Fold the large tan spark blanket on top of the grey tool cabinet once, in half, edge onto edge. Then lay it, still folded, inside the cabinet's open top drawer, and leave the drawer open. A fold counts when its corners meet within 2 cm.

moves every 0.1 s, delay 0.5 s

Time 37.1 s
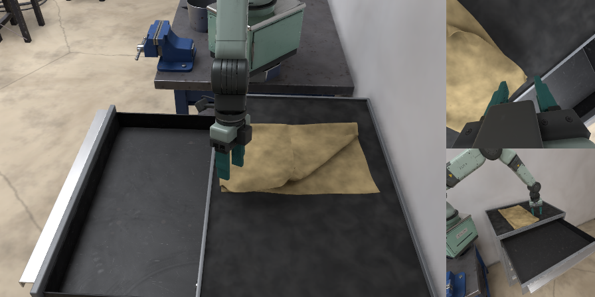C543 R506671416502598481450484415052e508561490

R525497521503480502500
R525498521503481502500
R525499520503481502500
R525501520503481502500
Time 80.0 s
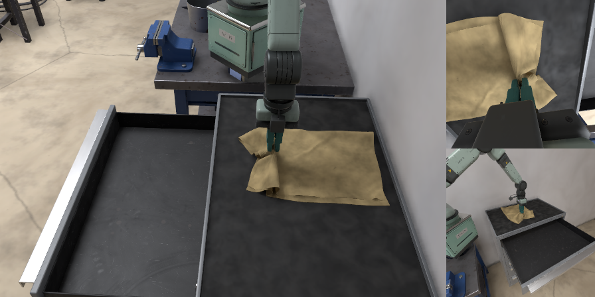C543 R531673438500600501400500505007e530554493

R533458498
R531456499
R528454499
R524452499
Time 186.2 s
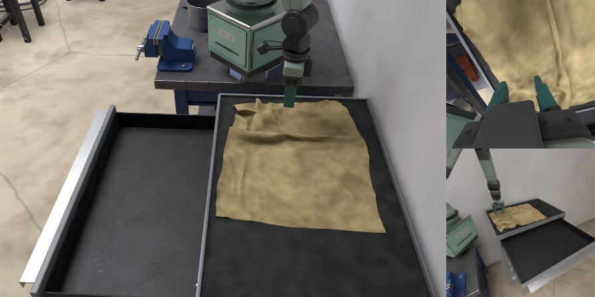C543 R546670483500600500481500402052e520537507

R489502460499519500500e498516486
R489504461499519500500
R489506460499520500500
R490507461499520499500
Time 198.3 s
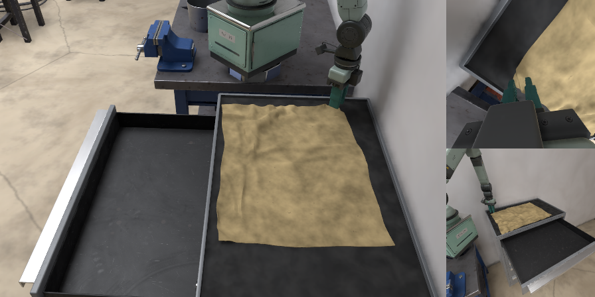C543 R582680491500600500438500421020e557545510

hold
hold
R501503501500500500520
R502503502
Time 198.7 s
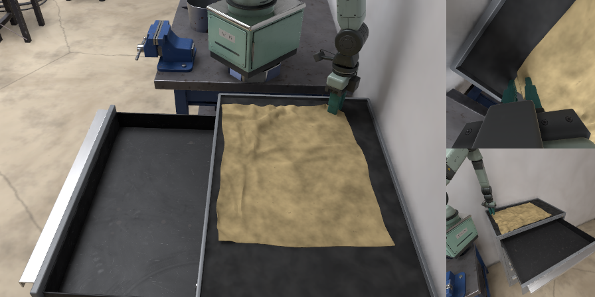C543 R582685491500600500439500421020e561549508

hold
R502503503
R502503503
R503503503
R508503501
R513503500
R515502499
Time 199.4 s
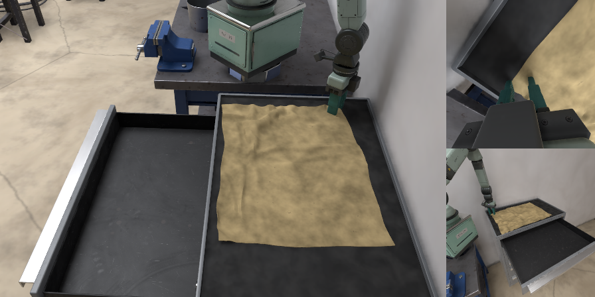C543 R582685492500600500439500421037e561549508

R513499499
R507492498
R499484497
R488474494500498500500
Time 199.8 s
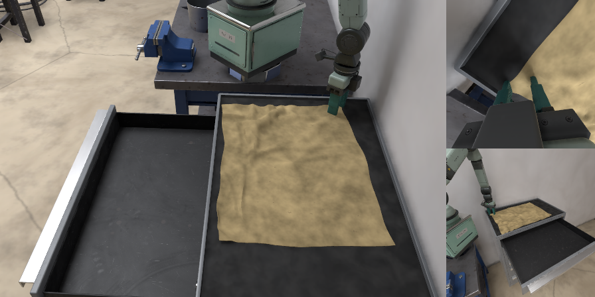C543 R584685492500600500439500421039e562549508

R478471494500495500500
R468479495500489500500
R462492499500484500500
R458501500500481500500
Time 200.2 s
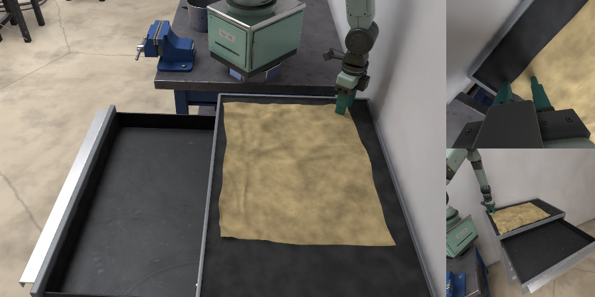C543 R589684492500600500439500421040e563550509

R458502500500480500500
R457502500500480500500
R458502500500480500500
R458502501500480500500
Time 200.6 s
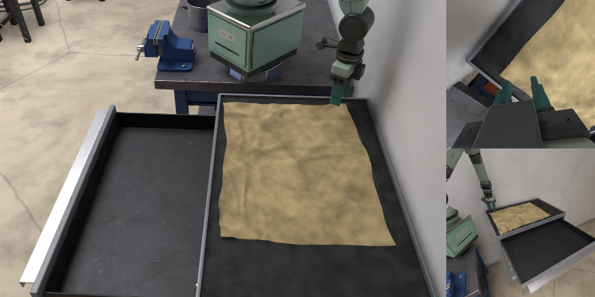C543 R581674490500600500445500416040e553541511

R460502501500481500500
R474501500500488500500
hold
R499500500500499501500
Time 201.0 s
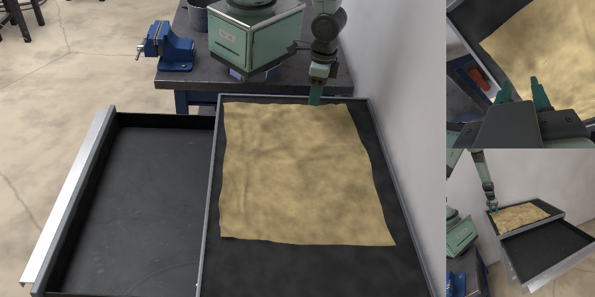C543 R563675489500600500471500404040e541539508

R500500500
hold
R499502500
R495515503500498500500
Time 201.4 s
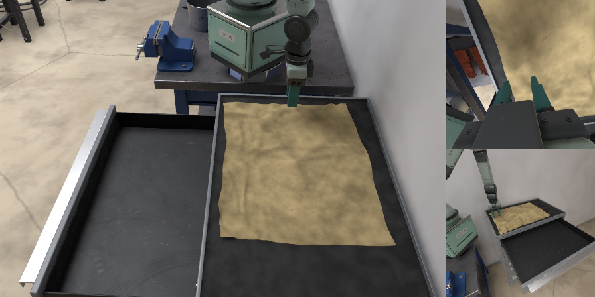C543 R549675490500600500494500400040e531538507

R492528505500496500500
R494527505
R497518502
R499509500
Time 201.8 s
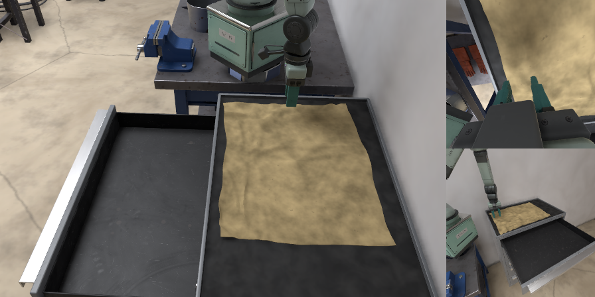C543 R548675490500600500496500400040e531538507

hold
R500502500
hold
hold
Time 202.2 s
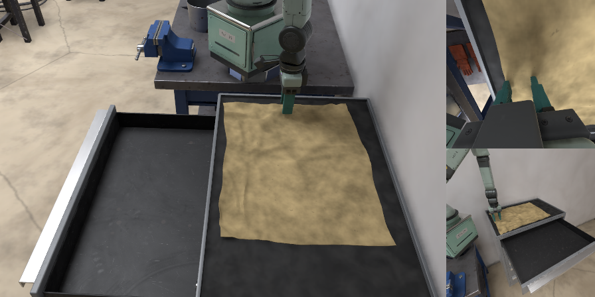C543 R546684491500600500499500400040e538544502

hold
hold
R500501500500500500490
R500502501500500500490
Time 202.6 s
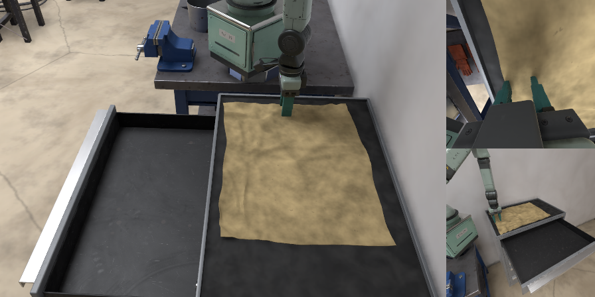C543 R546685491500600500499500400040e540545502

R500502501500500500490
R500502502500500500490
R500502501500500500490
R500502502500500500490
R500502502500500500490
R500502502500500500490
R500502502500500500493
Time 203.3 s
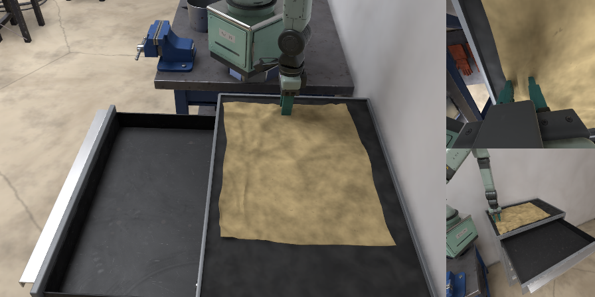C543 R546685491500600500499500400031e540545502

R500501501500500500495
R500493496
R500482489
R500471478
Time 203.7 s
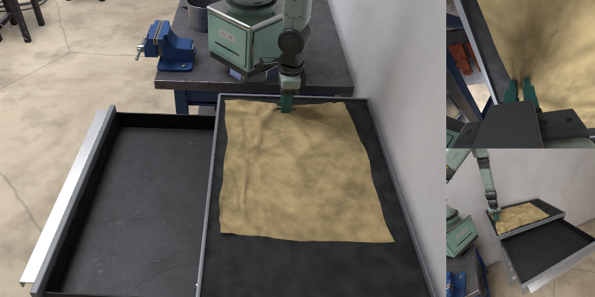C543 R546685492500600500499500400014e540545502

R500465469
R500462463
R500461461
R499462462
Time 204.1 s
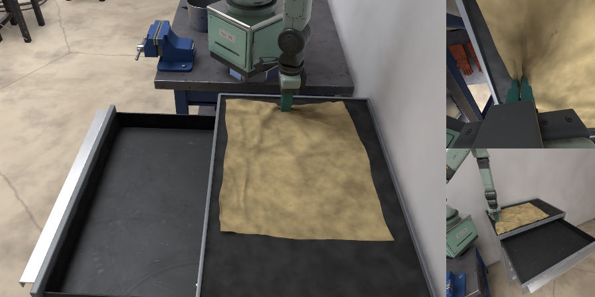C543 R546685492500600500499500400007e539545502

R499462461
R499464459
R499468457
R499475453
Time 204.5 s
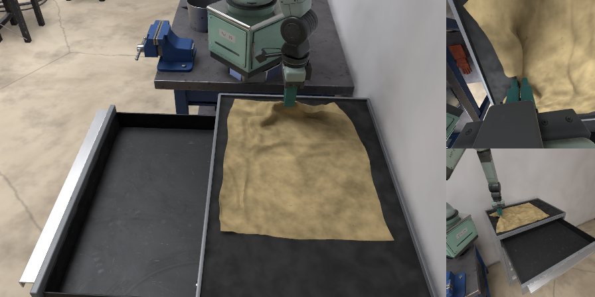C543 R546673482500600500499500400007e520539506

R499482449
R499492446
R499502446499500500500
R498514449
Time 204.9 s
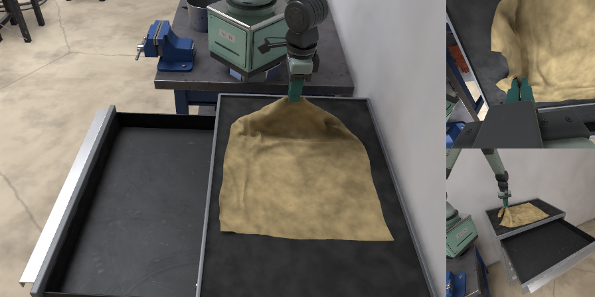C543 R546655464500600500499500400007e512537509

R498524453
R499532457
R499535459
R500536460
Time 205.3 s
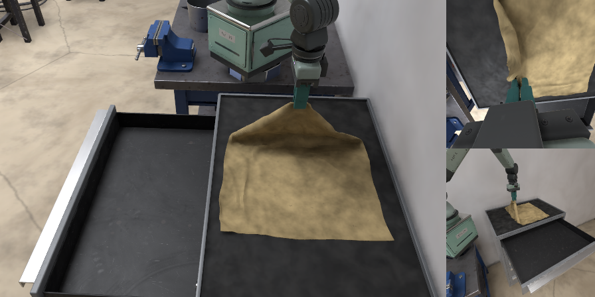C543 R545647447500600501499501400007e511543502

R500534463
R500523476
hold
hold
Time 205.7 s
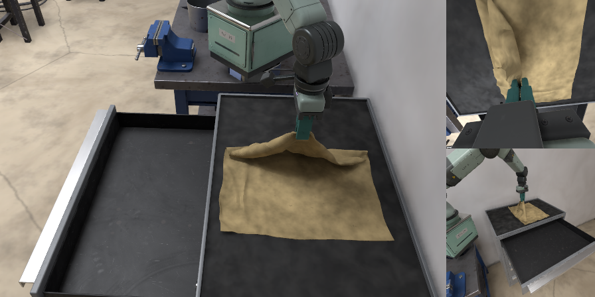C543 R545655424500600501499501400007e513559490

R500500500
hold
R500501498499500500500
R500503488496500499500
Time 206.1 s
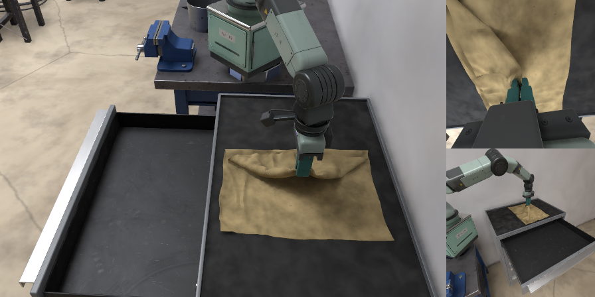C543 R545668410500600501499501400007e518578481

R499506476493500499500
R498508470491500499500
R498510471491500499500
R498516477493501499500
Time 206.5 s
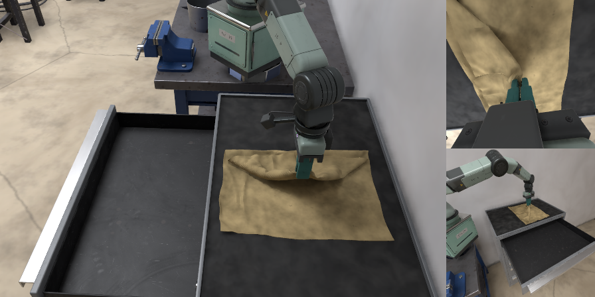C543 R545668410500600500499500400007e518578481

R499522484
R500525490499500500500
R501524493
R500516496
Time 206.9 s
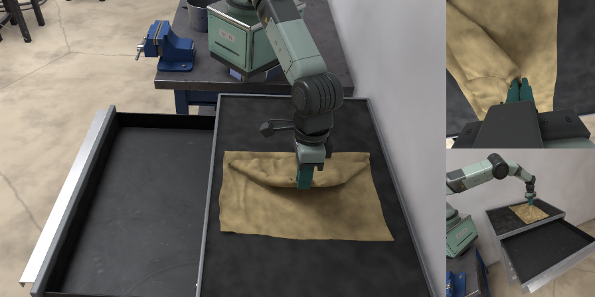C543 R545670404501600494499494400007e519583480

R500506498
hold
hold
R497496499499500500500
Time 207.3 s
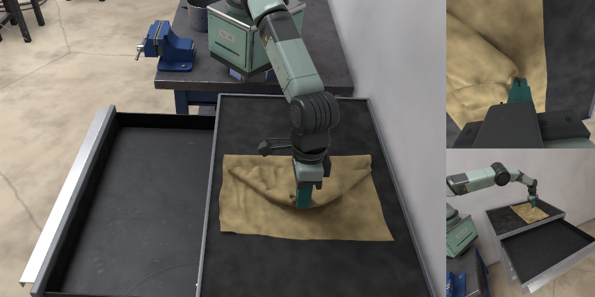C543 R544678395502599486499486401003e522594478

R494493498498500500500
R492497497
R494504497
R497505498
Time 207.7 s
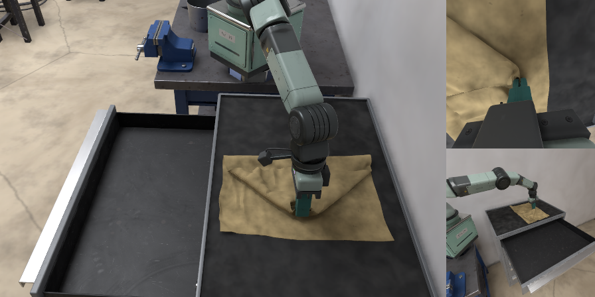C543 R545682394502599486499486401003e523598477

hold
hold
hold
R500497500500500500521
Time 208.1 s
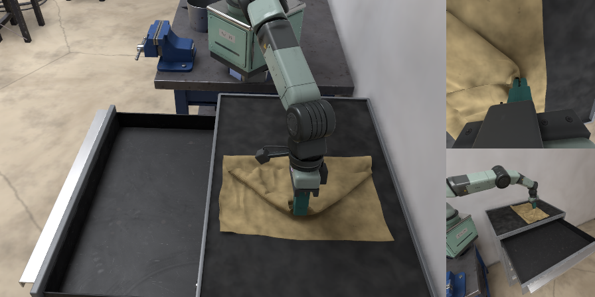C543 R543681393502599484499484401003e522596477

R500494500
R500489501
R499485505
R496478513501500500500
R490475523502500500500e478459509
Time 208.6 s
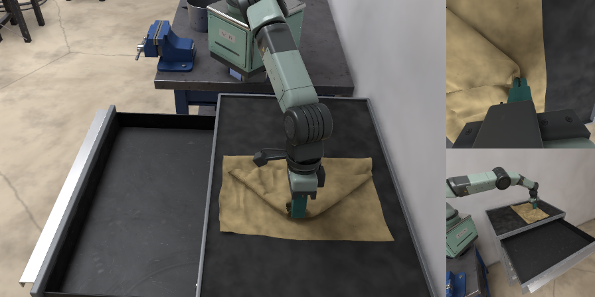C543 R542682392502599484499484401003e522598477

R479483533504500501500e470457512
R470494541505500501500
R465502545506500501500
R463502545507500500500
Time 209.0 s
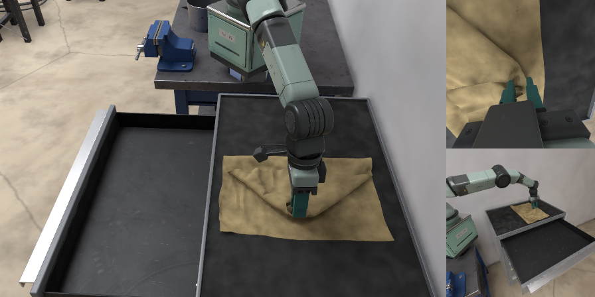C543 R542678393502599484499484401024e521594478

R462503545507500500500
R464504543506500500500
R472512536505500501500
R479520528504500501500
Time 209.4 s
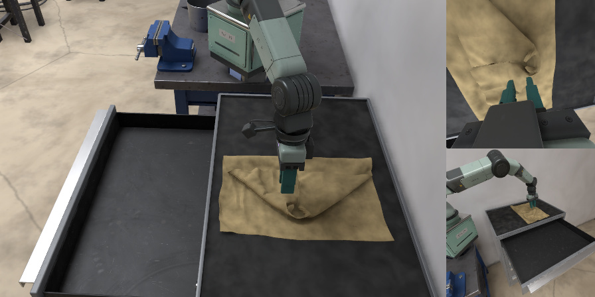C543 R534672406501599488499488401024e510577482

R488526519
R493525510
R497520505
R499513502
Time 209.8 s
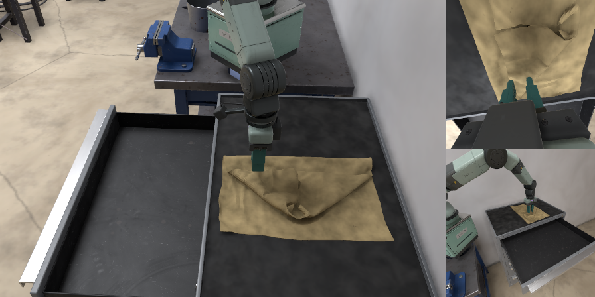C543 R519673424501600496499496400024e498566489

R502506506500503500500
R505502512500506500500
R509502522500511500500
R513502529500515500500
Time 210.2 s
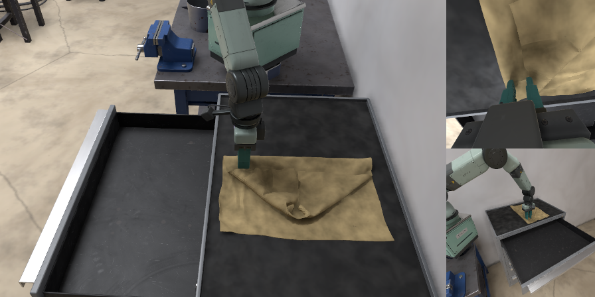C543 R513681432500600500499500400024e495567490

R516502533501516500500e513482506
R519502533501517500500
R520502532501517500500
R523502531500517500500
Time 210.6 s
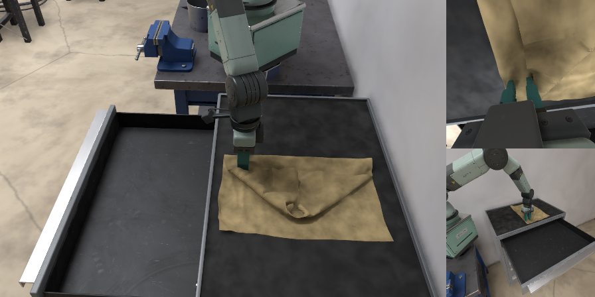C543 R513685435500600500495500400024e496567489

R524502530500517499500
R525501527501516499500
R526501525501516500500
R528501524501517500500
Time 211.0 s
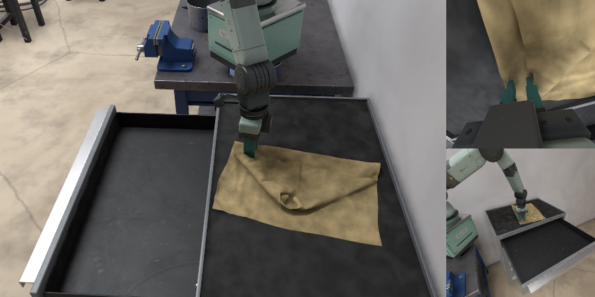C543 R519685447500600500473500404024e501560492

R529501523500517500500
R529501522500517500500
R531501521500516500500
R531501520501516500500
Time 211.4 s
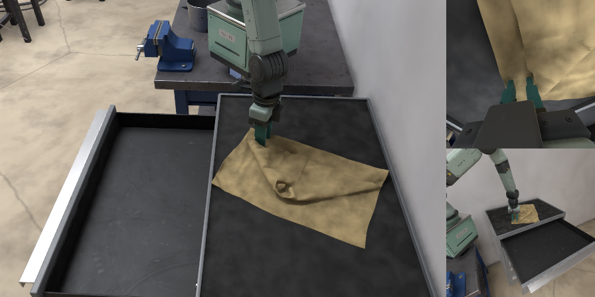C543 R528685458500600500452500413024e512554493

R532501518501517500500
R533502516500517500500
R535502515500516500500
R536502514500516500500
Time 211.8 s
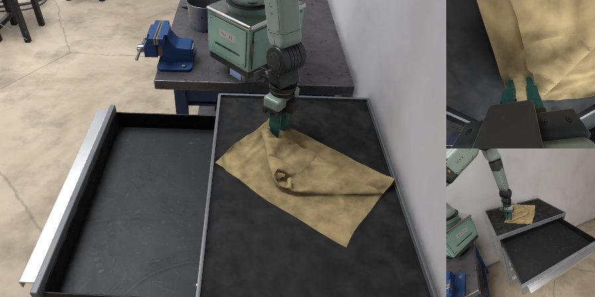C543 R539685468500600500433500426024e526550495

R535502512500516499500
R536501511500516499500
R535501508500516500500
R536502505501516500500
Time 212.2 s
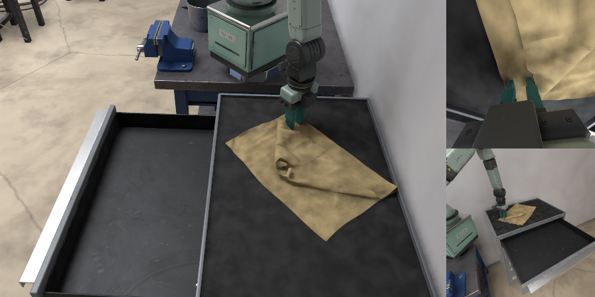C543 R551685475500600500417500444024e539549499

R536502503501516500500
R537502501500517500500
R536502499500516500500
R535502498500515499500
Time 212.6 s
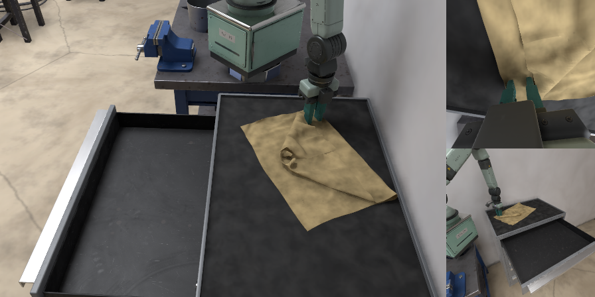C543 R565685480500600500407500464024e552549503

R522502499500510499500
R510502500
hold
hold
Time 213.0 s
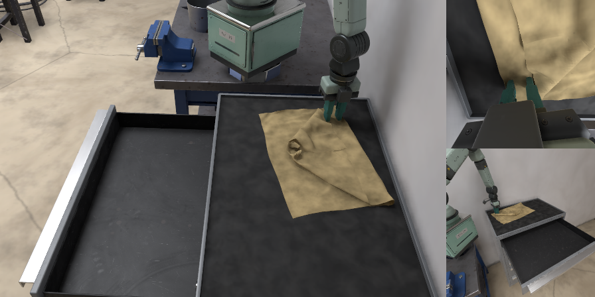C543 R580685482500600500401500486024e563551508

R500497500500500500497
R499491499500500500509
R497480494500500500490
R495471487500499500514
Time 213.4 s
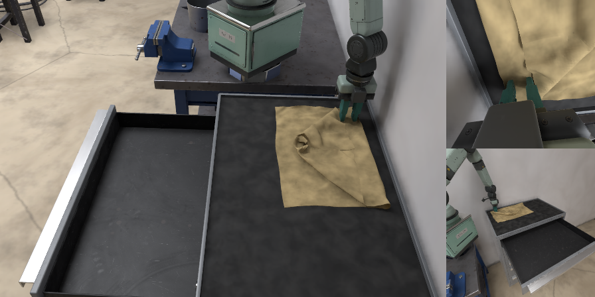C543 R589685481500600500400500501024e569553510

R494474480500494500500
R493483476500488500510
R493492472500484500500
R494498472500482500500
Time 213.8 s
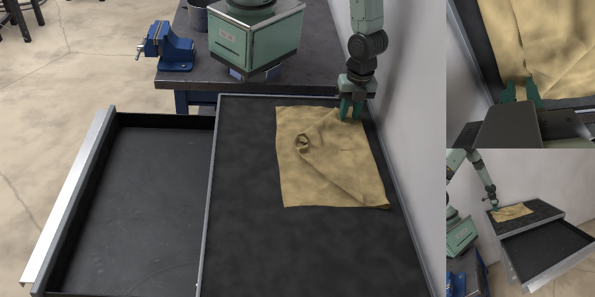C543 R589684481500600500400500501024e568552511

R494500471500481500500
R494500471500481500500
R493499469500481500500
R493499470500482500500
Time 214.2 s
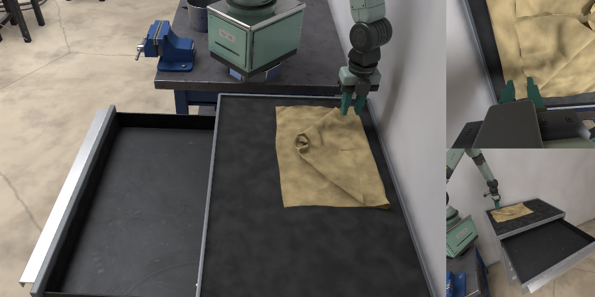C543 R587674475500600500400500496026e562546511

R493500470500482500500
R493500470500482500500
R494500471500482500500
R494500472499483500500
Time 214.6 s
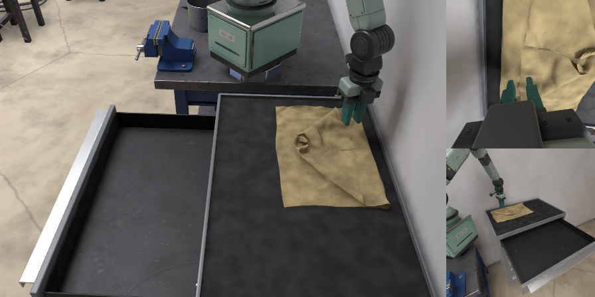C543 R585673464500600500405500470024e557550504

R496500482499489500500
hold
R500499500500499500500
R501500501
